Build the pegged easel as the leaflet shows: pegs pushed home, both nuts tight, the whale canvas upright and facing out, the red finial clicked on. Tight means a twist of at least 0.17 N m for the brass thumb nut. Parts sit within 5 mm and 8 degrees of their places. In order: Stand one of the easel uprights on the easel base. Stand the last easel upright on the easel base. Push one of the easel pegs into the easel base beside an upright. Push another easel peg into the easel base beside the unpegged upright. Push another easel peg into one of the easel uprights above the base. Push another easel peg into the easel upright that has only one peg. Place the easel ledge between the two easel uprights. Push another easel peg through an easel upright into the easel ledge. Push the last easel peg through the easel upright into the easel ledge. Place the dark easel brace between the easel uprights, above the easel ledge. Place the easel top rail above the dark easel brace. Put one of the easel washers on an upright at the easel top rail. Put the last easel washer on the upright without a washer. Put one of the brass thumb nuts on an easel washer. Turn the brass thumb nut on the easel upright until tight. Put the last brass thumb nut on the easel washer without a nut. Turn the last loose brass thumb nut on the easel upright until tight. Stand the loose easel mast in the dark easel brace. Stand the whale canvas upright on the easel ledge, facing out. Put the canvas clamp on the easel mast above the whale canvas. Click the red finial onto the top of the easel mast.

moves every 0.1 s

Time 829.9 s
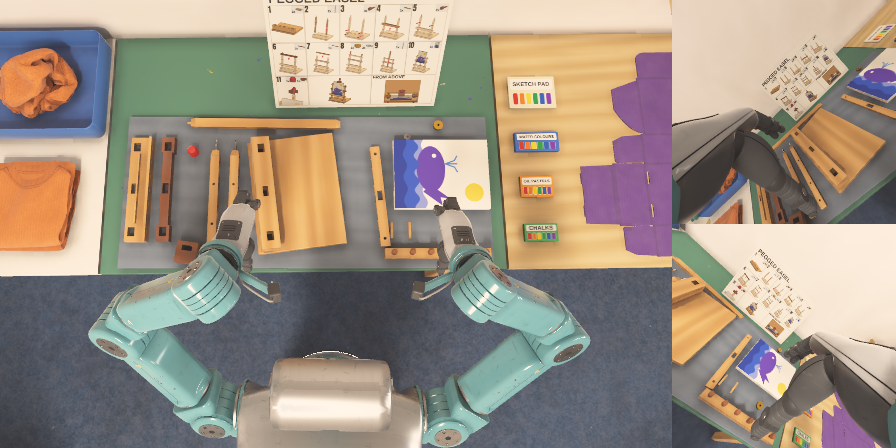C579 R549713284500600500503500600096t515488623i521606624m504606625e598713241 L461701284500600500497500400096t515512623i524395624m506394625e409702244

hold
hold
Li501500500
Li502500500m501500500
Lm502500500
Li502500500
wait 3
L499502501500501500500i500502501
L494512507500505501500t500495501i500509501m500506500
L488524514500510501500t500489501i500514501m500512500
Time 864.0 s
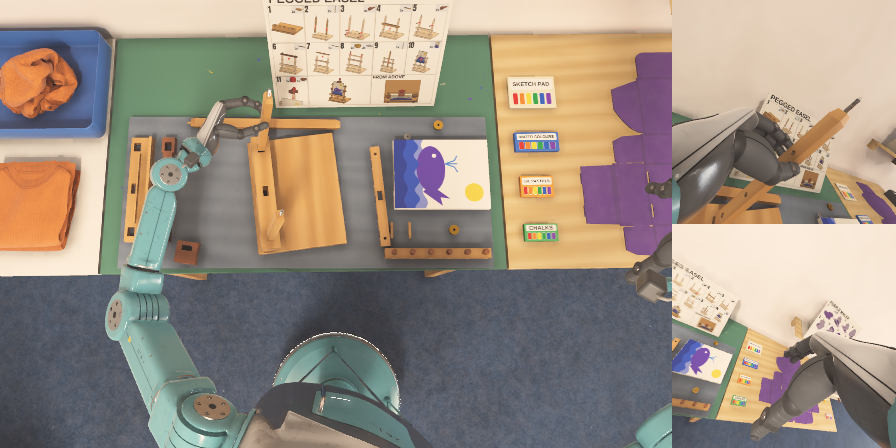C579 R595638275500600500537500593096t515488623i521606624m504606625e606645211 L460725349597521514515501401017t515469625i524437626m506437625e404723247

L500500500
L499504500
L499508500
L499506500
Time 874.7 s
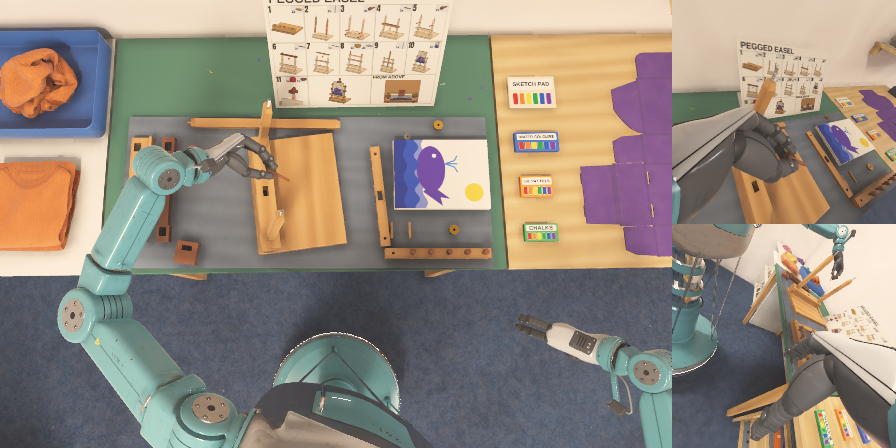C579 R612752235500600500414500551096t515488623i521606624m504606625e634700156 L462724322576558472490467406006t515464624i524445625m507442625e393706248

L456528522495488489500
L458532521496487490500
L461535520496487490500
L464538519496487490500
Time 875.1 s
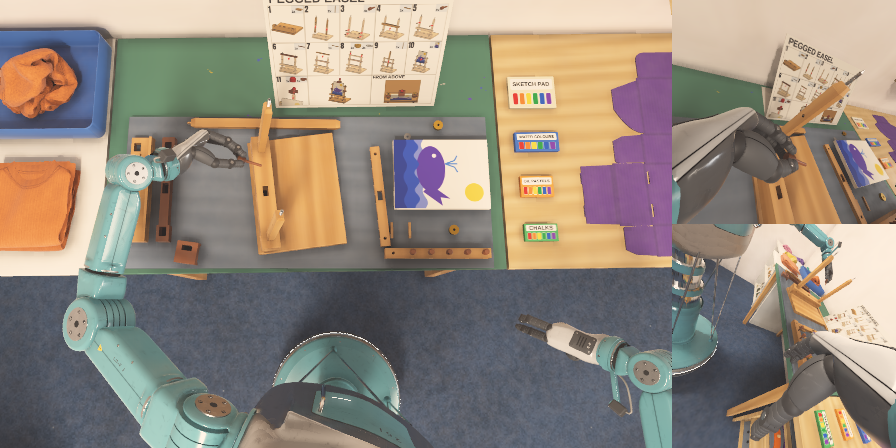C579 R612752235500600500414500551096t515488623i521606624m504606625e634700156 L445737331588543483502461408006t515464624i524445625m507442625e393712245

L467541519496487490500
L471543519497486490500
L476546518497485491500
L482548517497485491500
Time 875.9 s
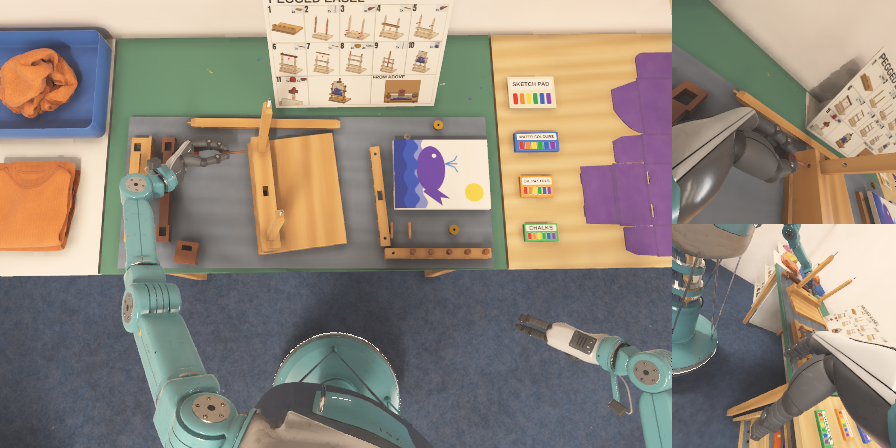C579 R612752235500600500414500551096t515488623i521606624m504606625e634700156 L431768344597520513521451416006t515464624i524445625m507442625e411725252

hold
hold
L507500501500501503500i499504499
L512501503499501505500
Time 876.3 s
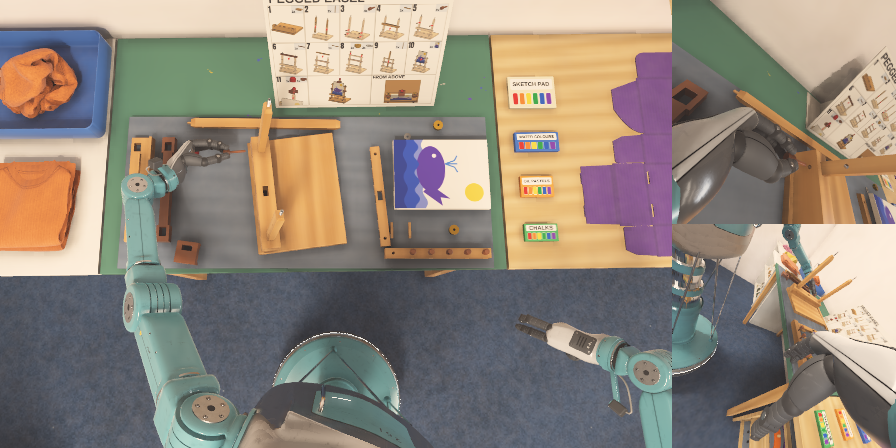C579 R612752235500600500414500551096t515488623i521606624m504606625e634700156 L432768345597521513522451416006t515464624i524445625m507442625e410725252

L509501502499501504500
L504500501500500502500
L503500501
L505501501
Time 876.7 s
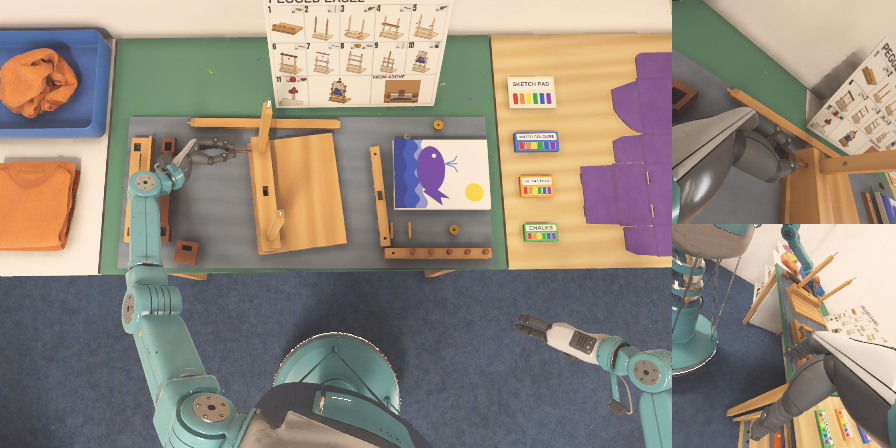C579 R612752235500600500414500551096t515488623i521606624m504606625e634700156 L434768345596525512523452416006t515464624i524445625m507442625e410726251

L505501500
hold
L503501500
hold
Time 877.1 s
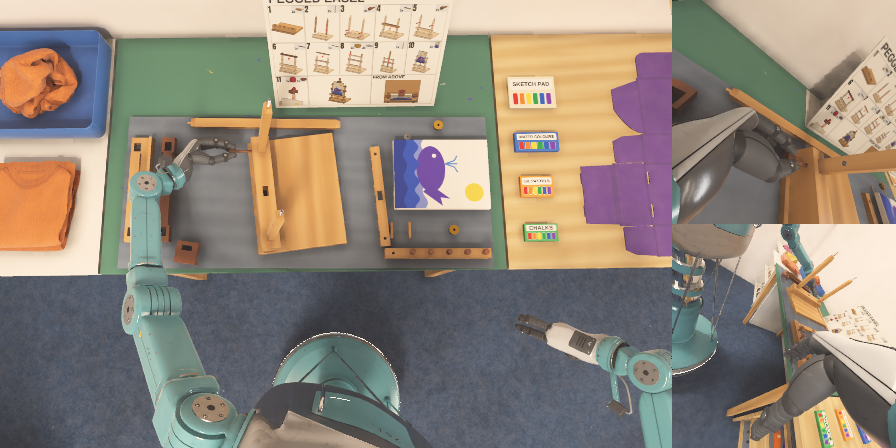C579 R612752235500600500414500551096t515488623i521606624m504606625e634700156 L435768345596525512524452416005t515464624i524445625m506443624e410726250

hold
L499500499
L496499499
L495499500
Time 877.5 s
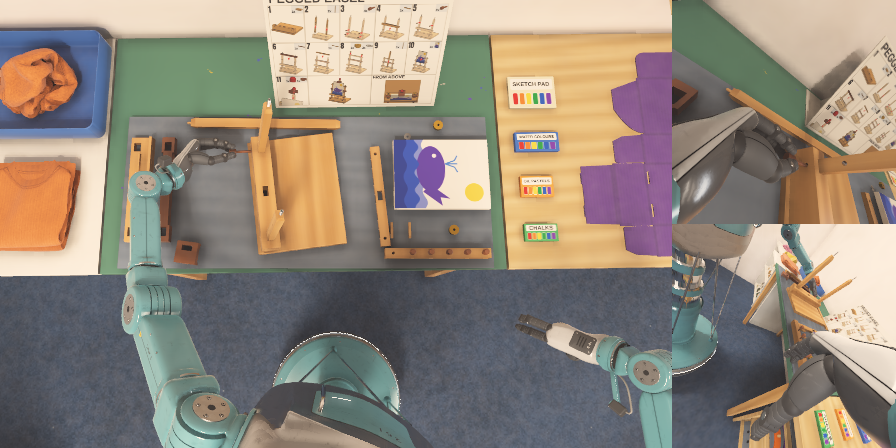C579 R612752235500600500414500551096t515488623i521606624m504606625e634700156 L434768345596525512523452416006t515464624i524445625m507443624e410726251

L497499500
hold
hold
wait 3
L499500500
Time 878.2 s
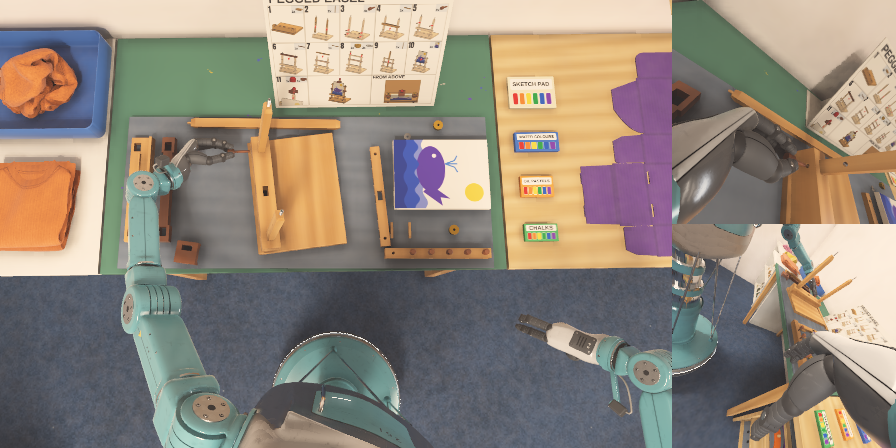C579 R612752235500600500414500551096t515488623i521606624m504606625e634700156 L433768345596525512523452416006t515464624i524445625m507443624e410726251

hold
hold
hold
L501501500500499498500
L502502500501498497500
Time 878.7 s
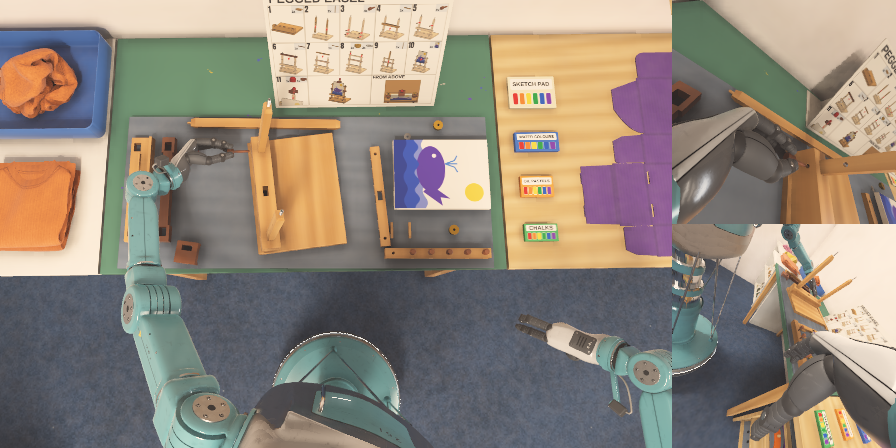C579 R612752235500600500414500551096t515488623i521606624m504606625e634700156 L433768345596524513523451416006t515464624i524445625m507443624e410726251

hold
L502501500
L504501500
L506501500
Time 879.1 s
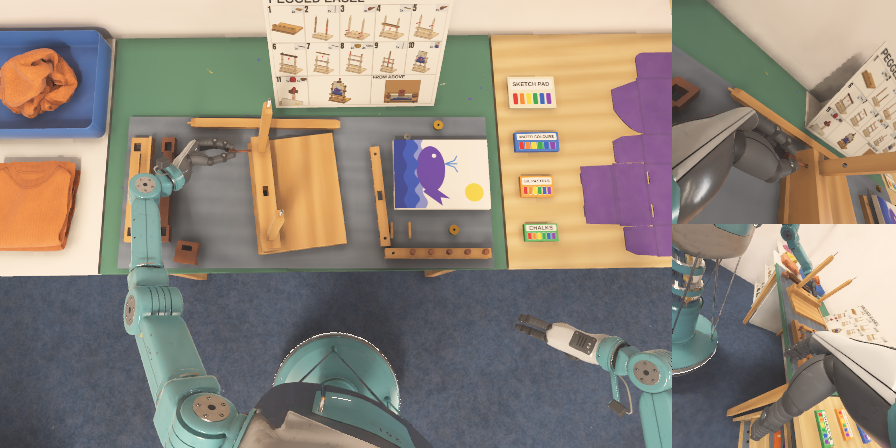C579 R612752235500600500414500551096t515488623i521606624m504606625e634700156 L434768345596523514524452416006t515464624i524445625m507443624e411727250

L505501500
L503501500500500499500
hold
hold
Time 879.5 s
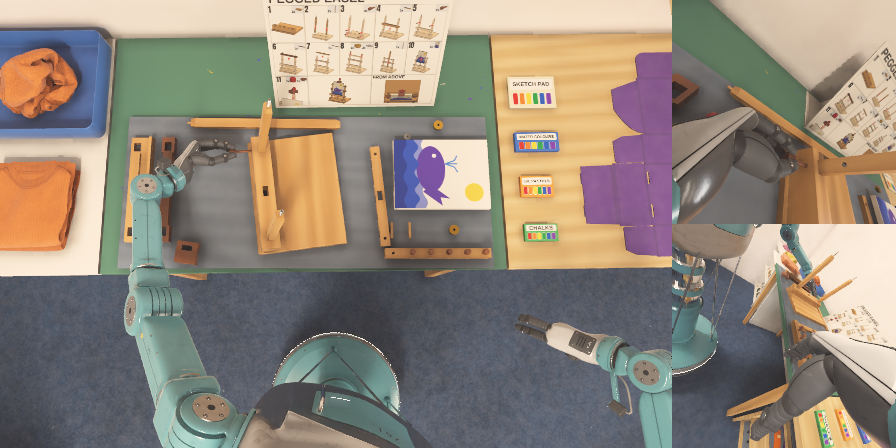C579 R612752235500600500414500551096t515488623i521606624m504606625e634700156 L435769345596522514524452416006t515464624i524445625m506443624e411727250

L499499500
L496499499
L496499500
L497499500t502491497
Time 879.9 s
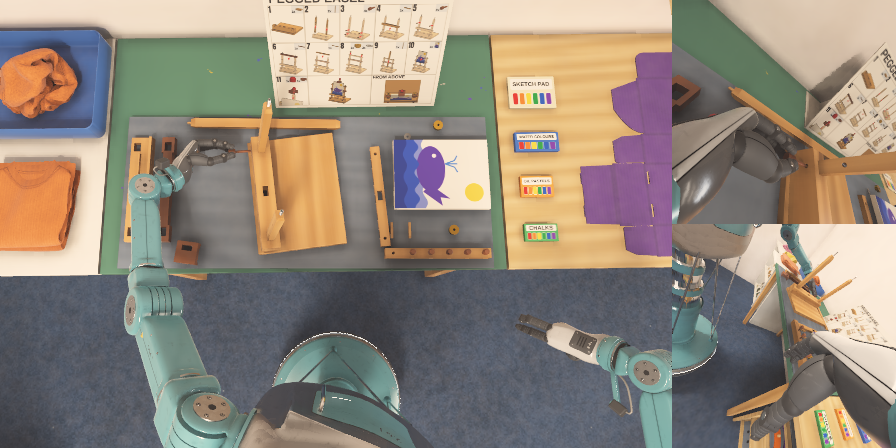C579 R612752235500600500414500551096t515488623i521606624m504606625e635700156 L434768345597522514523452416006t515464624i524445625m507443624e411727250

hold
hold
hold
L504502500500499501500
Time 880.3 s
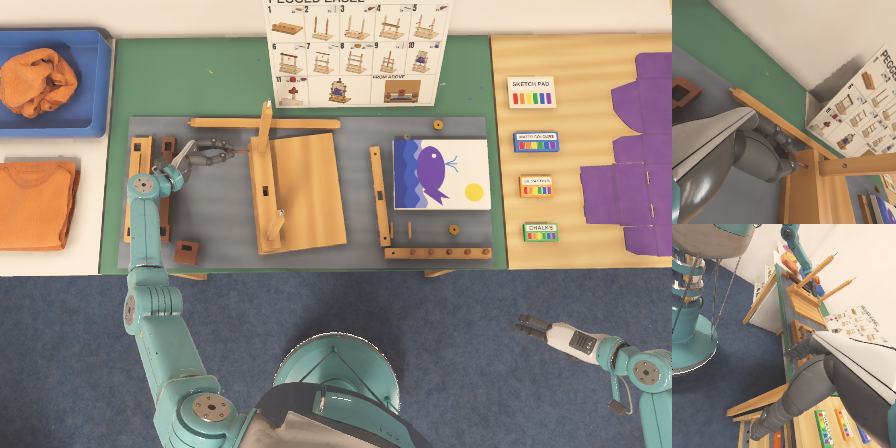C579 R612752235500600500414500551096t515488623i521606624m504606625e634700156 L433768345597522514523452416005t516464624i524445625m507443625e410727250

L507502500e497501495
L506502500500499501500
hold
hold
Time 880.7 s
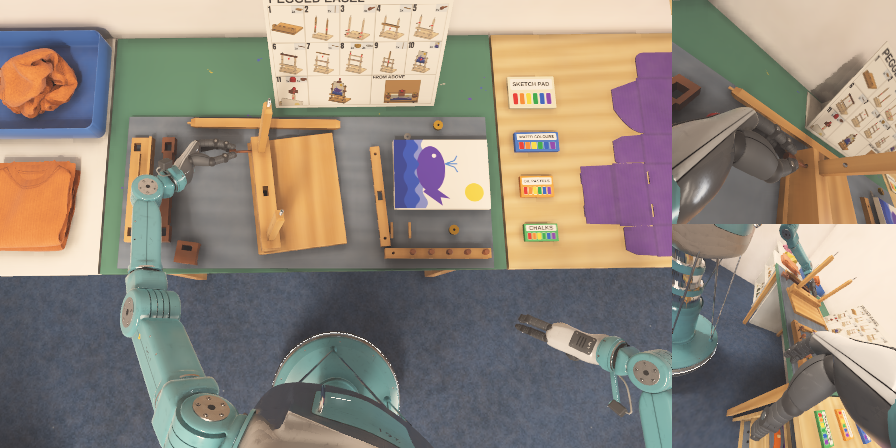C579 R612752235500600500414500551096t515488623i521606624m504606625e634700156 L435769345596523516525452416005t516464624i524445625m507443624e409727249

hold
L499499500
L495499499
hold
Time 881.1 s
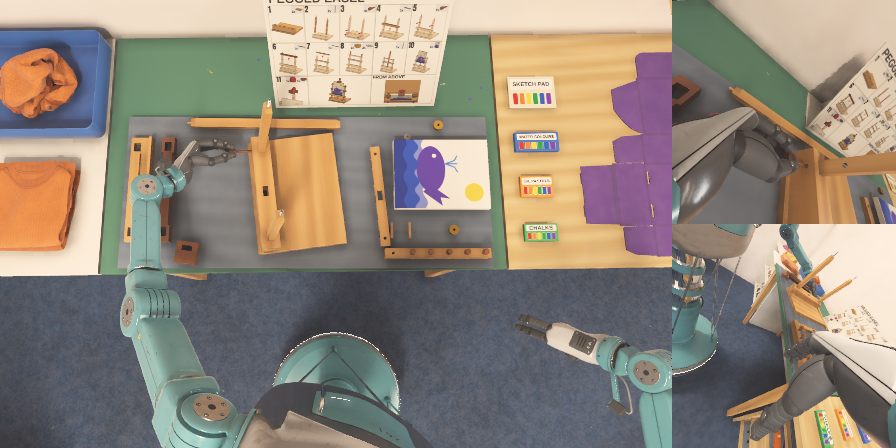C579 R612752235500600500414500551096t515488623i521606624m504606625e634700156 L434769345596523515525452416005t516464624i524445625m507442625e409727249

L497499500
Lt500492497m499503499
hold
hold
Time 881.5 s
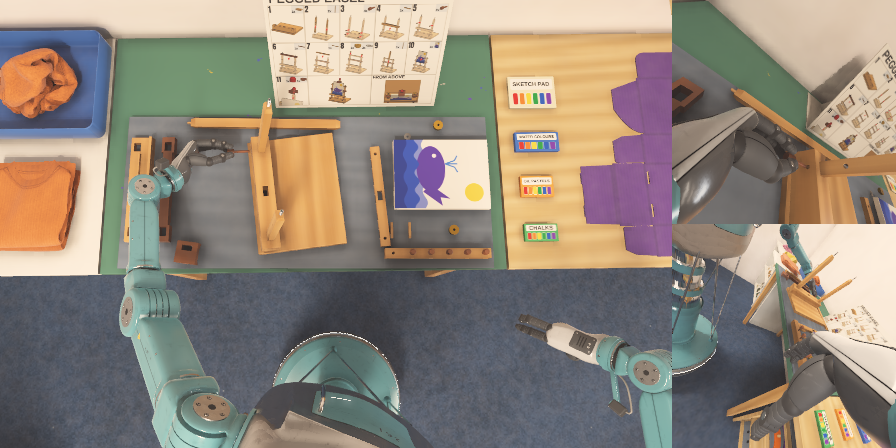C579 R612752235500600500414500551096t515488623i521606624m504606625e634700156 L433768345596523515525452416005t516464623i524445625m506442625e409726249

L503501500501499500500
L505501500
L506501500500499500500
L505501501
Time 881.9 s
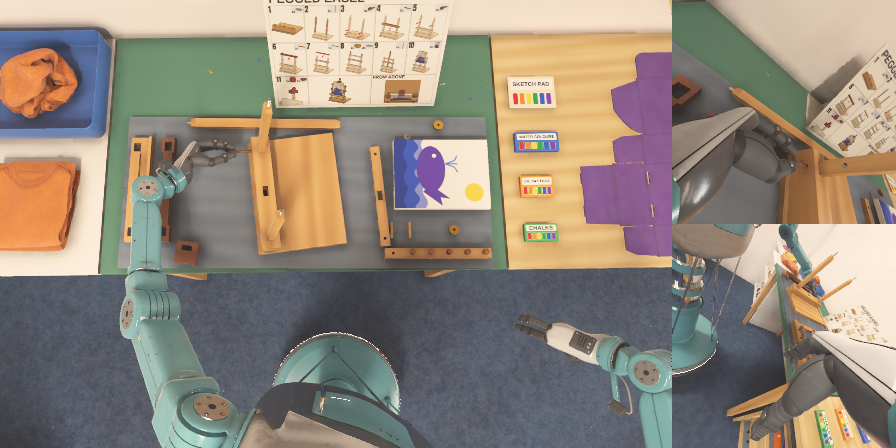C579 R612752235500600500414500551096t515488623i521606624m504606625e634700156 L435769345596523517526452416005t516463623i524445625m506442625e409727248

hold
L503501500
hold
hold
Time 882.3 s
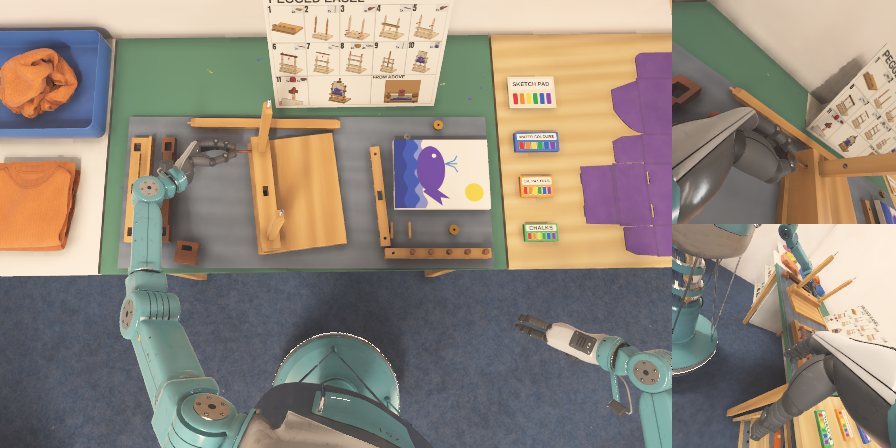C579 R612752235500600500414500551096t515488623i521606624m504606625e634700156 L435769345596523517527452416004t516463623i524445625m505442625e409727248

L499500499t500494499
L495499499
hold
hold
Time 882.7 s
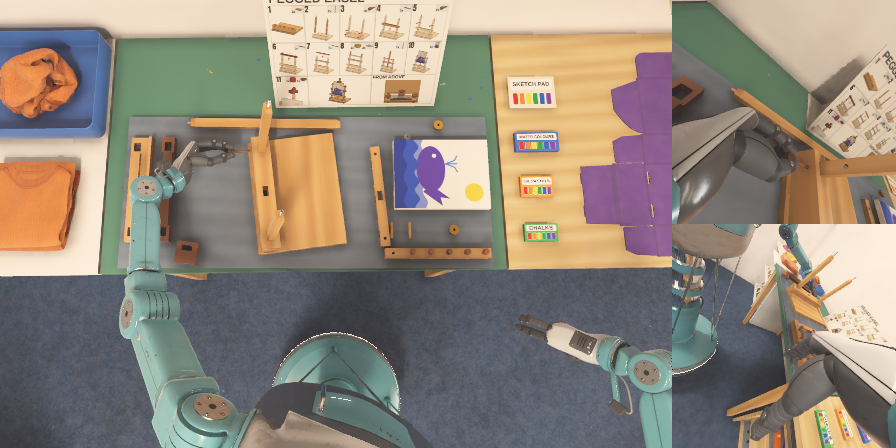C579 R612752235500600500414500551096t515488623i521606624m504606625e634700156 L434768345596523517526452416005t516463624i524445625m505442625e409727248

Lt500492498i499505499m500505499
hold
hold
Li498506498m500506498
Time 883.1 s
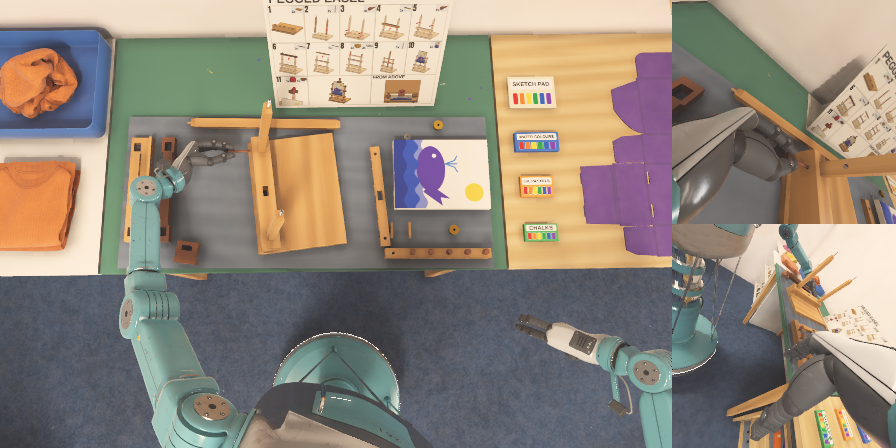C579 R612752235500600500414500551096t515488623i521606624m504606625e634700156 L434768345596523517526452416005t516463624i525445626m505442626e409727248

L501500500
L502500500
L503501500
hold
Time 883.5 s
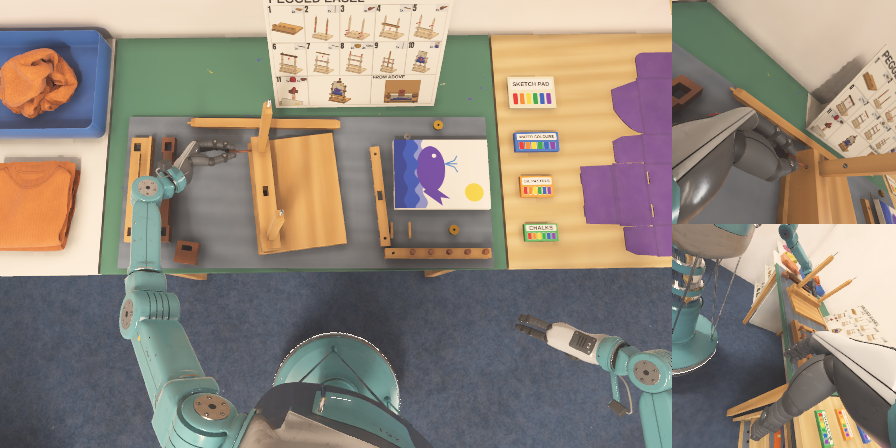C579 R612752235500600500414500551096t515488623i521606624m504606625e634700156 L434769345596523517526452416004t515464624i524445626m505443626e409727248

L502501500
L502500500
L503501500
hold
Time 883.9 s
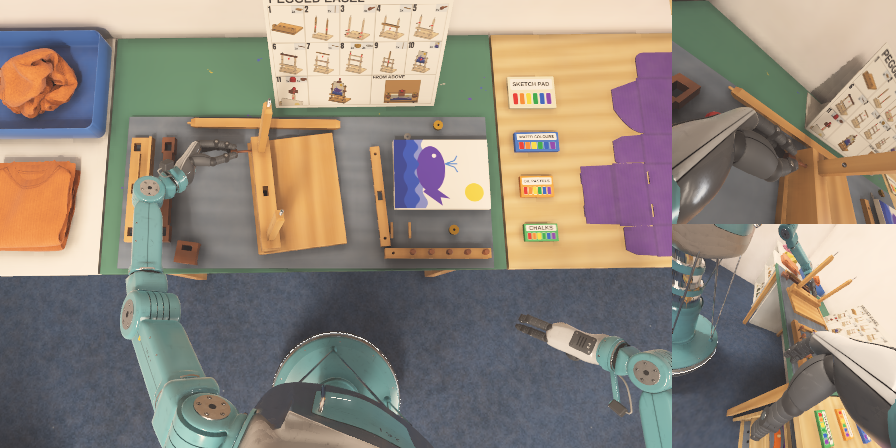C579 R612752235500600500414500551096t515488623i521606624m504606625e634700156 L435769345596523517526452416004t515464624i524445626m505443626e409728248

hold
hold
L506500501
L511501502500500501500
L514502502
